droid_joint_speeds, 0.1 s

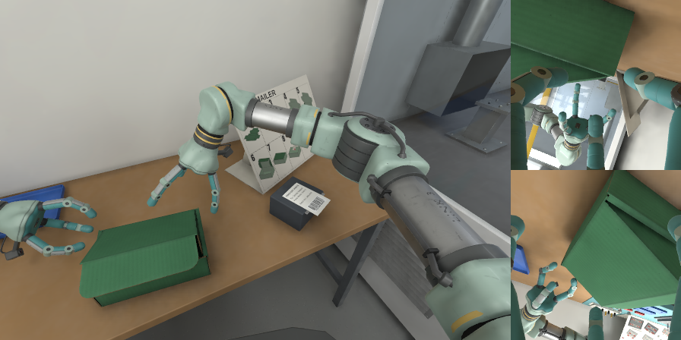R joints 90 10 -84 71 -100 87 25, 554 86 159, -7 46 -88, -99 -15 0, 142, tips 0 -82 147, 71 41 146, -71 41 147. L joints 65 56 -68 60 -73 103 13, 526 321 105, 0 -88 -48, 63 37 -68, 64, tips 0 40 146, 34 -20 147, -34 -20 147. Torso joints 341. Base. Camera 109 -13 567, 77 -13 -62, -17 -99 0

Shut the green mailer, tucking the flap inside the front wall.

[0.00, 0.04, 0.01, 0.08, -0.01, -0.01, 0.05, 0.00, 0.000, 0.000, 0.000, 0.000, 0.000, 0.000, 0.000, 0.000, 0.000, -0.01, 0.04, 0.02, 0.09, 0.02, -0.05, 0.06, 0.55, 0.000, 0.000, 0.000, 0.000, 0.000, 0.000, 0.000, 0.000, 0.000, 0.000, 0.004, 0.002, 0.00]
